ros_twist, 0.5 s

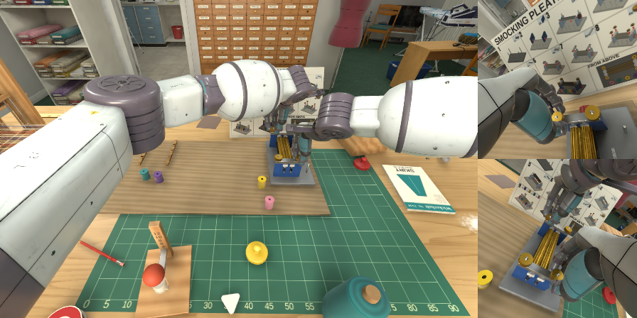R 736 -207 114, 0 0 -100, 100 -8 0, 14, tips 20 40 152, 34 76 154, 8 74 153. L 910 -138 116, 0 1 -100, -94 -34 -1, 15, tips 24 -38 153, 34 -73 154, 8 -73 154. Base. Head 0 41. Camera 192 0 584, 75 0 -66, 0 -100 0

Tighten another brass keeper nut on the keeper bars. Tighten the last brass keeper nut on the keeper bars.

right_twist: {linear: {x: 0.001, y: -0.001, z: -0.002}, angular: {x: 0.00, y: 0.00, z: -0.90}}
right_gripper: {position: 0.000}
right_thumb: {thumb_x: 0.000, thumb_y: 0.008, thumb_z: -0.003}
right_index: {index_x: -0.001, index_y: -0.005, index_z: -0.002}
right_middle: {middle_x: 0.000, middle_y: -0.006, middle_z: -0.001}
left_twist: {linear: {x: 0.000, y: 0.000, z: 0.000}, angular: {x: 0.00, y: 0.00, z: -0.90}}
left_gripper: {position: 0.000}
left_thumb: {thumb_x: 0.002, thumb_y: -0.005, thumb_z: -0.002}
left_index: {index_x: -0.001, index_y: 0.004, index_z: 0.000}
left_middle: {middle_x: -0.001, middle_y: 0.004, middle_z: -0.002}
cmd_vel: {linear: {x: 0.000, y: 0.000}, angular: {z: 0.000}}
head: {pan: 0.00, tilt: 0.00}
